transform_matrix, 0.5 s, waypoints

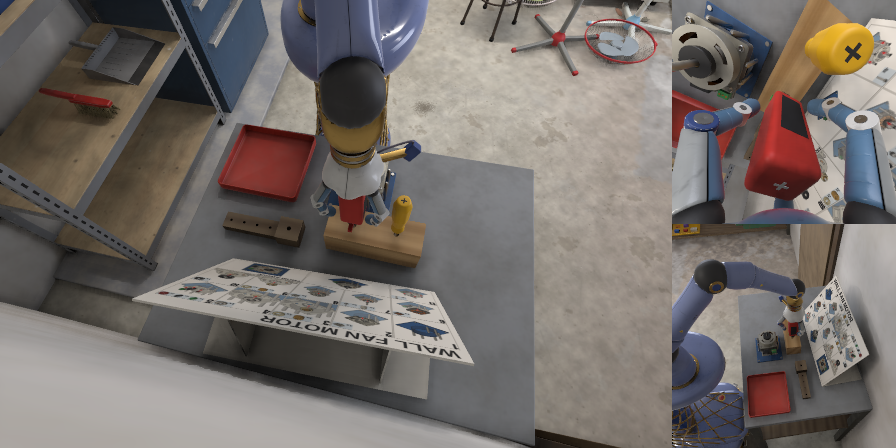R 547 156 161, -1 0 -100, 100 -2 -1, 62, tips 0 -39 146, 33 19 146, -34 19 146. Base. Camera 830 219 688, -41 -14 -90, -23 97 -5
matrix: 0.015 1.000 -0.009 0.547 1.000 -0.015 -0.001 0.156 -0.001 -0.009 -1.000 0.161; gripper: 0.062; thumb: 0.000 -0.039 0.146; index: 0.033 0.019 0.146; middle: -0.034 0.019 0.146
base: 0.000 0.000 0.000

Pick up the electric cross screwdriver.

matrix: 0.015 1.000 -0.005 0.547 1.000 -0.015 0.001 0.156 0.001 -0.005 -1.000 0.142; middle: -0.034 0.020 0.146
